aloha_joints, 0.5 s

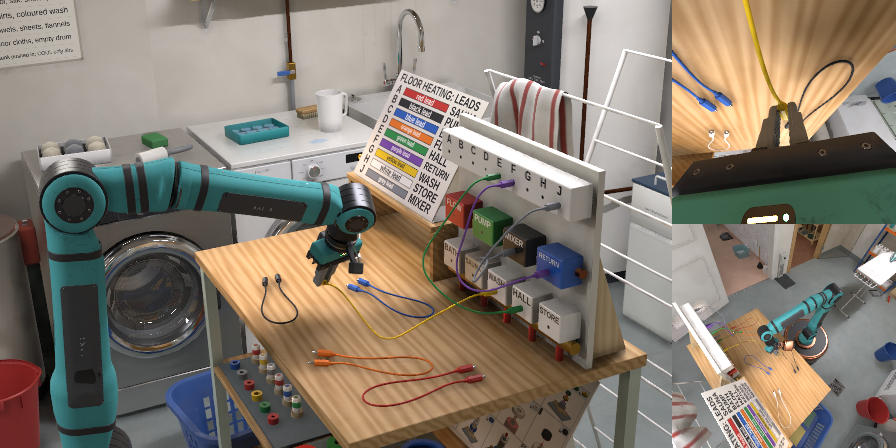R joints 17 -2 107 27 88 -119, 592 -59 75, -7 50 -86, -99 -12 0, 12. Camera -379 -1627 932, 50 78 -37, 83 -56 -4
[0.302, -0.028, 1.873, 0.474, 1.536, -2.070, 0.11]

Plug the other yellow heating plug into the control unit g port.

[0.377, -0.046, 1.810, 0.519, 1.503, -1.843, 0.00]
